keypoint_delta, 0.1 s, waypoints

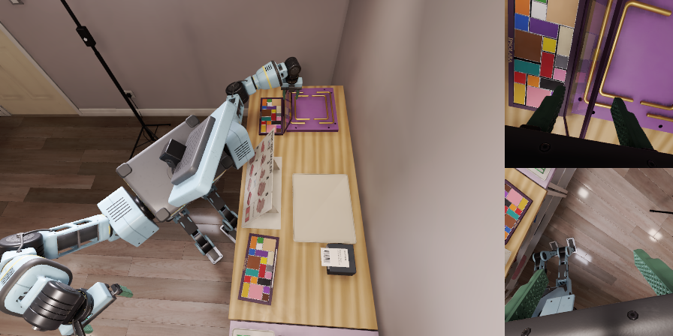R -437 780 42, 0 100 0, -73 0 -69, 110. L 130 1145 1135, -1 100 0, 100 1 -5, 59. Base. Camera 1310, -6 86 51, 100 7 0

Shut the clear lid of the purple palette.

R500499500499501500499501500 L481521501501500496501500502 B500500500
